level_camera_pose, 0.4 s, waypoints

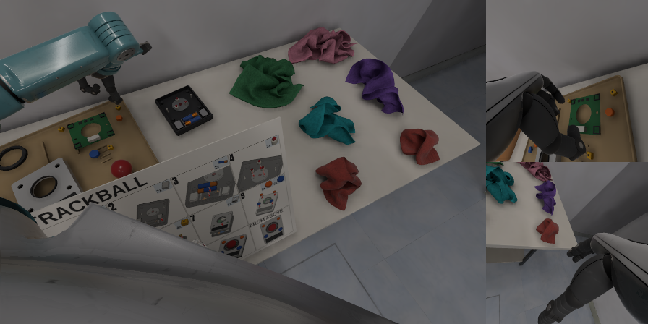R 499 381 105, 0 100 0, 34 0 94, 96, tips 15 -12 123, 21 106 124, 4 106 125. L -373 444 448, -17 97 -14, 93 11 -36, 28, tips 16 -17 107, 16 -77 107, 7 -44 74. Base. Head 20 60. Camera 570, 0 87 50, 100 0 0
R625595276500600500534500594096t500500500i500500500m500500500 L407611362483597486593511464028t500500500i500500500m500500500 B500500500 E500500

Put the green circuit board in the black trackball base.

L396620355493596473597513519027
